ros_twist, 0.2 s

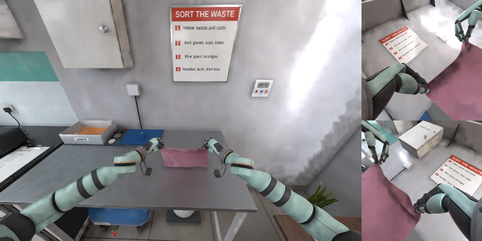R 573 -107 180, 62 34 -70, 62 34 71, 0, tips 12 37 105, 20 41 105, 5 42 106. L 574 112 180, 62 -34 -71, -62 34 -71, 0, tips 13 -33 106, 17 -44 106, 3 -43 107. Base. Head 1 27. Camera 110 2 597, 87 2 -50, 2 -100 0

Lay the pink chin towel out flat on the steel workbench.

right_twist: {linear: {x: -0.031, y: -0.001, z: -0.027}, angular: {x: 0.00, y: 0.01, z: 0.02}}
right_gripper: {position: 0.000}
right_thumb: {thumb_x: 0.000, thumb_y: 0.000, thumb_z: 0.000}
right_index: {index_x: 0.000, index_y: 0.000, index_z: 0.000}
right_middle: {middle_x: 0.000, middle_y: 0.000, middle_z: 0.000}
left_twist: {linear: {x: -0.029, y: 0.001, z: -0.025}, angular: {x: 0.00, y: 0.00, z: 0.00}}
left_gripper: {position: 0.000}
left_thumb: {thumb_x: 0.000, thumb_y: 0.000, thumb_z: 0.000}
left_index: {index_x: 0.000, index_y: 0.000, index_z: 0.000}
left_middle: {middle_x: 0.000, middle_y: 0.000, middle_z: 0.000}
cmd_vel: {linear: {x: 0.000, y: 0.000}, angular: {z: 0.00}}
head: {pan: 0.00, tilt: 0.00}
